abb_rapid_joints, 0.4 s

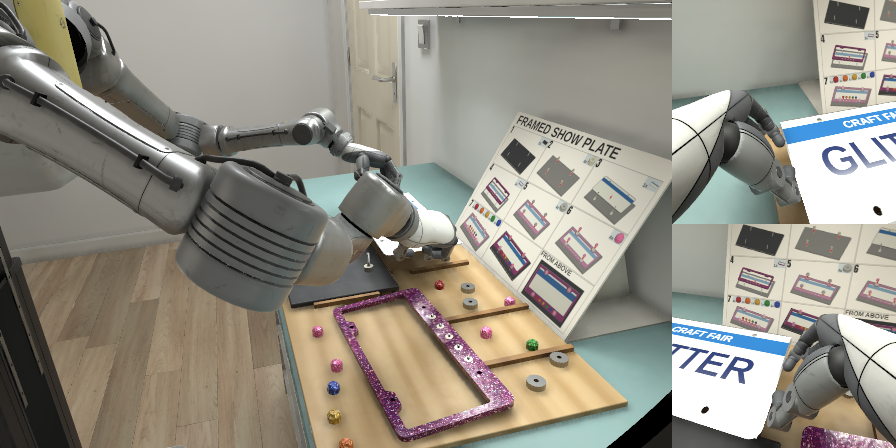R joints 51 46 -83 99 10 -34 116, 665 -57 74, 5 55 -83, 100 -3 3, 15, tips 16 28 122, 18 72 123, 7 47 80, -11 43 72. L joints 21 41 -26 98 48 -48 44, 686 257 74, 5 -55 -83, -100 -5 -3, 15, tips 16 -29 122, 17 -73 124, 7 -47 80, -11 -43 72. Torso joints 790. Base. Camera 364 -862 500, 17 91 -39, 98 -21 -7
T_ROB_R: MoveAbsJ [51.2,46.3,-82.6,99.4,9.6,-34.5,116.3], vmax, fine, tool0;
T_ROB_R: g_MoveTo 15.2;
T_ROB_R: Set_thumb [16.0,28.0,122.2];
T_ROB_R: Set_index [17.6,72.2,123.5];
T_ROB_R: Set_middle [6.6,46.5,80.2];
T_ROB_R: Set_ring [-10.8,43.0,71.6];
T_ROB_L: MoveAbsJ [21.3,41.3,-25.8,97.8,48.2,-47.6,44.3], vmax, fine, tool0;
T_ROB_L: g_MoveTo 14.7;
T_ROB_L: Set_thumb [16.2,-29.2,121.9];
T_ROB_L: Set_index [17.3,-73.2,124.3];
T_ROB_L: Set_middle [6.6,-47.1,80.4];
T_ROB_L: Set_ring [-10.7,-43.1,71.6];
Set_torso [789.6];
Set_base [0.0,0.0,0.0];

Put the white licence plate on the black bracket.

T_ROB_R: MoveAbsJ [43.1,49.0,-80.4,111.7,1.8,-42.6,118.0], vmax, fine, tool0;
T_ROB_R: g_MoveTo 12.3;
T_ROB_R: Set_thumb [16.5,30.5,122.3];
T_ROB_R: Set_index [17.7,72.2,123.7];
T_ROB_R: Set_middle [6.6,46.6,80.4];
T_ROB_R: Set_ring [-10.9,43.0,71.7];
T_ROB_L: MoveAbsJ [10.2,43.1,-23.6,111.2,42.3,-48.8,49.3], vmax, fine, tool0;
T_ROB_L: g_MoveTo 13.8;
T_ROB_L: Set_thumb [16.0,-28.9,122.2];
T_ROB_L: Set_index [17.4,-70.1,123.1];
T_ROB_L: Set_middle [6.5,-47.1,81.0];
T_ROB_L: Set_ring [-10.7,-43.1,71.7];
